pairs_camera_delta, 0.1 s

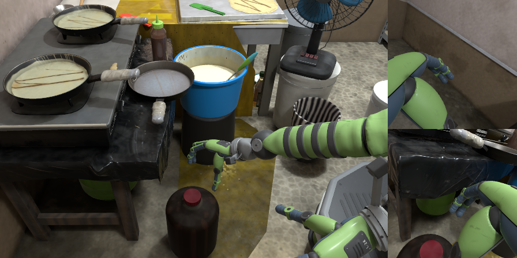R 30 137 977, -35 73 58, -59 -66 46, 100, tips 15 -17 144, 23 98 144, 6 98 144. L 119 179 516, -70 14 70, 54 -52 65, 118, tips 15 27 141, 23 -110 144, 6 -110 144. Camera 1164, 0 -74 -67

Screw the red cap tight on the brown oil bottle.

R: position x=+0 y=-5 z=-4 rotation rx=+0.0 ry=-1.5 rz=+0.7 grip=+1 thumb thumb_x=+0 thumb_y=+0 thumb_z=-1 index index_x=+0 index_y=-1 index_z=+0 middle middle_x=+0 middle_y=+0 middle_z=+0 | L: position x=+0 y=+0 z=+0 rotation rx=-0.1 ry=-0.1 rz=+0.0
